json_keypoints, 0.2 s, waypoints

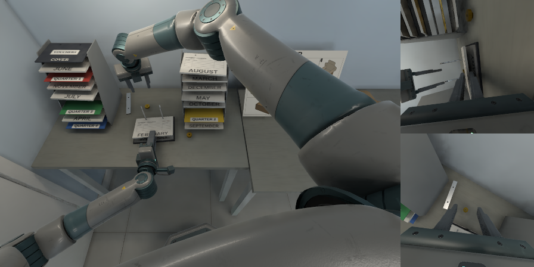R 817 34 142, 37 2 -93, 6 -100 1, 61. L 611 35 40, 94 -21 -28, -28 6 -96, 15. Base. Camera 124 -21 715, 53 -18 -83, -31 -95 0
{"right": {"points": [772.2, 31.9, 253.5, 814.6, 74.5, 142.0, 819.8, -6.1, 142.5]}, "left": {"points": [499.0, 61.0, 73.5, 606.4, 36.5, 22.8, 616.0, 34.4, 56.4]}, "base": [0.0, 0.0, 0.000]}

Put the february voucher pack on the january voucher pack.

{"right": {"points": [772.1, 31.8, 252.7, 814.5, 74.5, 141.3, 819.7, -6.1, 141.7]}, "left": {"points": [499.3, 60.8, 73.6, 605.7, 36.5, 19.9, 617.0, 34.1, 58.2]}, "base": [0.0, -0.3, 0.000]}
